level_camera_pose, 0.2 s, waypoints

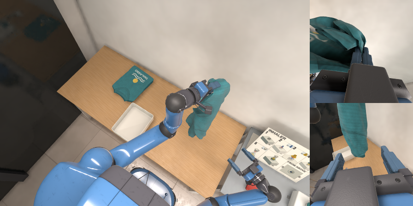R 442 1018 153, -53 16 83, 85 0 53, 94. L 258 679 394, 83 28 49, 24 -96 14, 7. Base. Camera 2388, 0 91 42, 100 0 0
R611755288447516583585500553094 L565670348583528549524404514007 B500500500

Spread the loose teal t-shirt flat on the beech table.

R607759291453515587588500548094 L565675351580533550528406518006
